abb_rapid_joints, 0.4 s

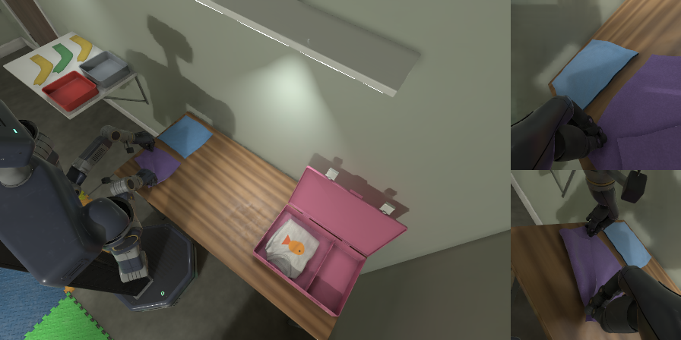R joints 17 -13 -73 106 -29 -69 27, 279 85 48, 0 0 -100, 89 45 0, 0, tips 13 50 122, 21 47 124, 5 56 127, -13 47 121, -27 49 110. L joints -61 -10 70 100 25 -63 -27, 434 246 17, 0 0 -100, -96 27 0, 0, tips 13 -48 124, 22 -49 125, 4 -49 125, -13 -47 122, -28 -49 110. Torso joints 604. Base. Camera 118 -602 1161, 43 25 -87, 59 -81 6
T_ROB_R: MoveAbsJ [17.4,-13.0,-73.2,106.4,-29.2,-69.2,27.2], vmax, fine, tool0;
T_ROB_R: g_MoveTo 0.0;
T_ROB_R: Set_thumb [13.0,50.1,121.7];
T_ROB_R: Set_index [21.4,46.5,124.3];
T_ROB_R: Set_middle [5.0,55.9,126.7];
T_ROB_R: Set_ring [-12.7,47.0,121.5];
T_ROB_R: Set_little [-27.3,49.0,109.5];
T_ROB_L: MoveAbsJ [-61.0,-10.3,70.2,100.2,25.5,-62.8,-26.5], vmax, fine, tool0;
T_ROB_L: g_MoveTo 0.0;
T_ROB_L: Set_thumb [13.4,-47.5,124.1];
T_ROB_L: Set_index [21.8,-48.7,125.2];
T_ROB_L: Set_middle [3.9,-48.6,125.4];
T_ROB_L: Set_ring [-12.7,-47.0,121.8];
T_ROB_L: Set_little [-27.8,-49.2,109.6];
Set_torso [603.6];
Set_base [0.0,0.0,0.0];

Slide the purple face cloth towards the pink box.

T_ROB_R: MoveAbsJ [13.9,-17.0,-68.3,104.3,-33.2,-64.7,28.9], vmax, fine, tool0;
T_ROB_R: Set_thumb [19.0,76.0,106.7];
T_ROB_R: Set_index [19.0,31.0,115.8];
T_ROB_R: Set_middle [5.1,43.0,120.1];
T_ROB_R: Set_little [-27.1,49.5,109.5];
T_ROB_L: MoveAbsJ [-61.0,-10.3,70.2,100.2,25.5,-62.7,-26.6], vmax, fine, tool0;
T_ROB_L: Set_thumb [15.6,-57.0,120.7];
T_ROB_L: Set_index [20.3,-40.9,122.1];
T_ROB_L: Set_middle [4.7,-45.3,124.1];
T_ROB_L: Set_ring [-12.7,-46.9,121.8];
T_ROB_L: Set_little [-27.7,-49.2,109.6];
Set_base [-0.1,0.0,0.0];
